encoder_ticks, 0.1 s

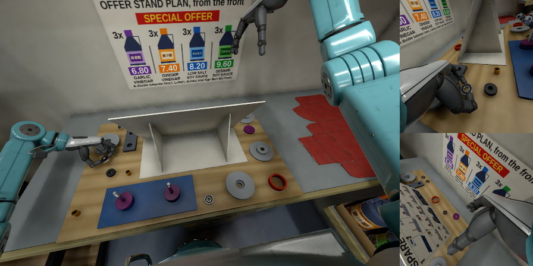R joints 94 23 -32 56 63 -111 9, 579 -231 361, -33 15 -93, 90 34 -26, 96, tips 15 -12 123, 21 106 124, 4 106 125. L joints 37 36 -13 70 83 -91 -38, 475 295 33, -35 -30 -88, -65 76 0, 15, tips 17 -25 106, 18 -65 107, 6 -44 68. Torso joints 353. Base. Camera 130 -13 526, 65 -11 -75, -16 -99 0
3119,2311,1679,2680,2764,787,2152,96,15,-12,123,21,106,124,4,106,125,2473,2462,1904,2847,2988,1008,1618,15,17,-25,106,18,-65,107,6,-44,68,353,0,0,2048

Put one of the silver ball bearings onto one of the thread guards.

3119,2311,1679,2680,2764,788,2152,96,15,-12,123,21,106,124,4,106,125,2476,2464,1906,2853,2990,1003,1626,12,17,-27,105,18,-63,106,6,-44,67,353,0,0,2048
